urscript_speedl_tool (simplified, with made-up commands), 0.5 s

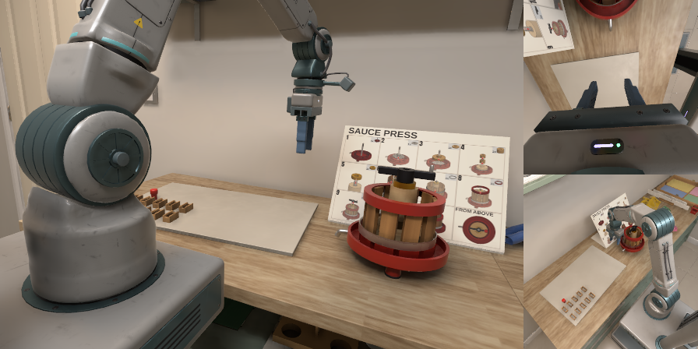R 106 112 731, 0 100 0, -38 0 -93, 49. Base. Camera 344, 1 24 97, 100 -4 0

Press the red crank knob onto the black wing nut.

speedl(in_tool([-0.211, -0.033, 0.049, 0.00, 0.01, -0.69]), a=5)
rq_move(149)
set_base([0.000, 0.000, 0.000])
